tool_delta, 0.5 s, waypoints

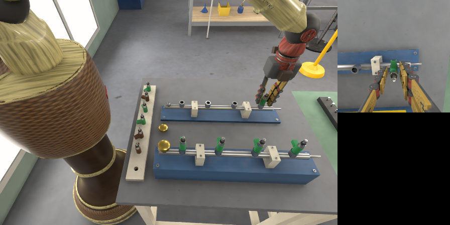R 361 526 507, 0 100 0, 100 0 -5, 30. Base. Camera 631, -2 76 65, 100 2 0

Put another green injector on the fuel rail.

R501495441500500497500 B500500500
